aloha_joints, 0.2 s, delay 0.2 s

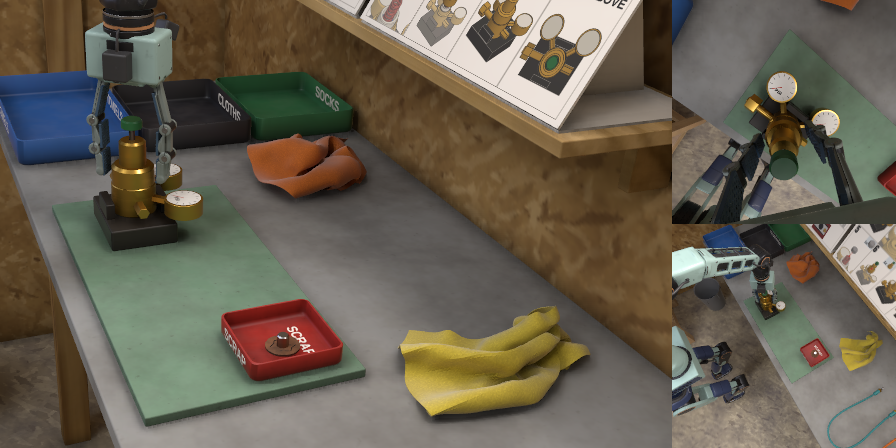R joints 5 29 17 97 -10 56 142, 530 64 111, 0 0 -100, 79 -61 0, 71. Torso joints 305. Camera 230 -1071 609, 43 79 -44, 89 -45 7
[0.092, 0.500, 0.291, 1.691, -0.169, 0.978, 2.487, 0.51, 0.305]

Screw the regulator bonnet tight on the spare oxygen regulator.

[0.095, 0.465, 0.293, 1.663, -0.153, 1.039, 2.473, 0.51, 0.305]
